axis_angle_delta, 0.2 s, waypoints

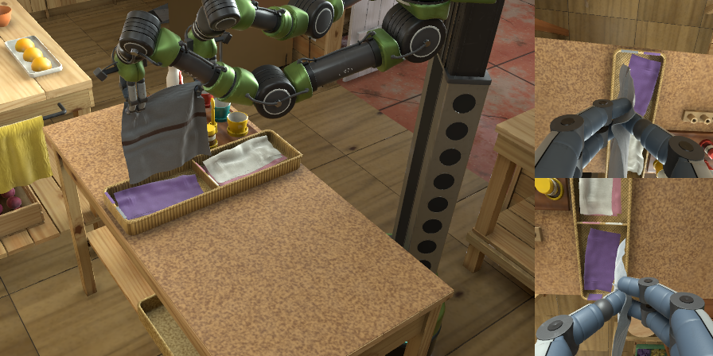R 599 268 388, 4 3 -100, -69 72 0, 0, tips 0 -3 142, 12 3 144, -12 4 145. L 748 379 386, 4 -5 -100, 60 -80 6, 0, tips 0 4 146, 12 -2 147, -12 -5 148. Base. Camera 420 1655 1183, 0 -79 -61, -100 -3 3

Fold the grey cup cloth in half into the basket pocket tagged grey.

right position: 0.0 0.0 -2.9; thumb: 0.0 1.2 -0.7; index: 0.0 -1.1 -0.5; middle: 0.0 -1.2 -0.6
left position: 0.1 0.0 -2.9; thumb: 0.0 -2.2 -1.3; index: 0.0 1.7 -0.9; middle: 0.0 2.0 -1.1
base: 0.0 0.0 0.0
